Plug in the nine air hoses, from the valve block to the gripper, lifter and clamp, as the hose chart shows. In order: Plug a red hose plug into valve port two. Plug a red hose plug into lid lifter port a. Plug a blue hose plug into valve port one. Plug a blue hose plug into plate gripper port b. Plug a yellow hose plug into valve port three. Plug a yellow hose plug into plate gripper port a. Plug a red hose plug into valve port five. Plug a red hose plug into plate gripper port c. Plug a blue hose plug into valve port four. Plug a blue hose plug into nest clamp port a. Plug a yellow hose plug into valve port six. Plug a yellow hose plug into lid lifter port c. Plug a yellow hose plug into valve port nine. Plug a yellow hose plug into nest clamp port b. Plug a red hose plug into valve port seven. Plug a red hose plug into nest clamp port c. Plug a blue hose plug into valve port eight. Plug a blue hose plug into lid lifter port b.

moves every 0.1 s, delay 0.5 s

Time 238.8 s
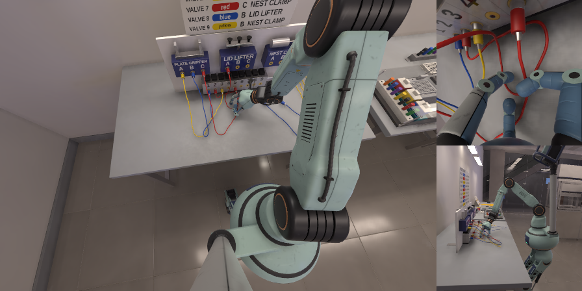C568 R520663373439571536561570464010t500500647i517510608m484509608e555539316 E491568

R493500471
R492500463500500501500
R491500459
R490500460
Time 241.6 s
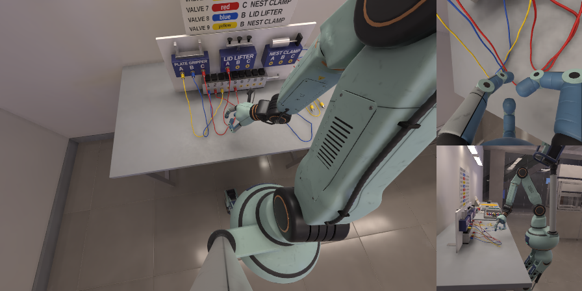C568 R512642339439570536561571464010t500500647i517510608m484509608e550515289 E491568

Rt500436504i540523537m460523537
Rt500438498i548528526m452528526
Rt500452491i535520509m465520509
Rt500476493
Ri507504498m492504498
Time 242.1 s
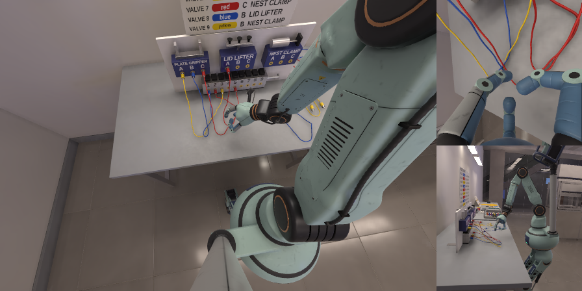C568 R512642339439570536561571464016t500493649i518511615m482510615e550515288 E491568

Rm495503499
R501500502t500505500i496498499m504498499
R507500507500501500500t500513500i490494500m510494500
R514501513500502500500t500513500i490494500m510494500
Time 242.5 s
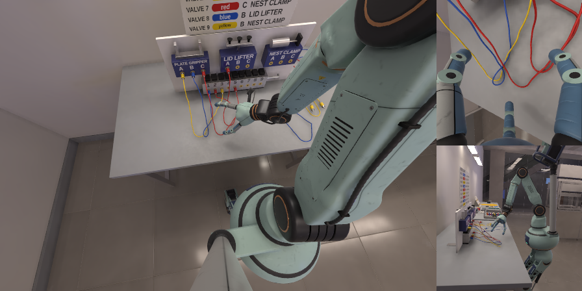C568 R512642339439570536561571464136t500424649i565538648m435538648e550515288 E491568

R524501518500503500500t500510500i490494500m510494500
R533500519499505499500t500506500i490494500m510495500
R544500517498506499500t500505500i490494500m510494500
R551500514497507499500t500505500i490494500m510494500
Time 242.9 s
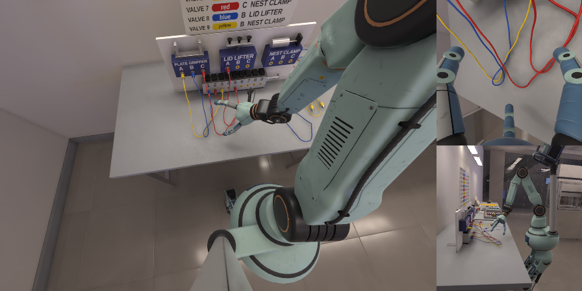C568 R513642339439570536560571464139t500421647i566539647m433538647e550515289 E491568

R553500515497506498500t500507500i490494500m510494500
R553500519497505498500t500508500i490494500m510494500
R553501521498504497500t500509499i490494496m510494497
R552501521499503496500t500509499i490494492m510494493
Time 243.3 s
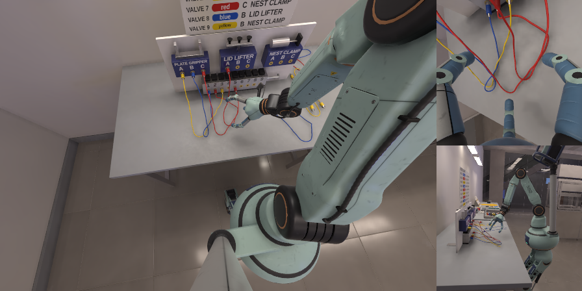C568 R525642347442571539559570460110t500435647i553531647m446531647e555517291 E491568

R546502520499502496500t500509500i489494488m510494490
R540505519499501496500t500509499i489494489m511494488
R528511516499501496500t500512493i490494493m510494492
R517515514499501497500t500512490i491495497m509495496
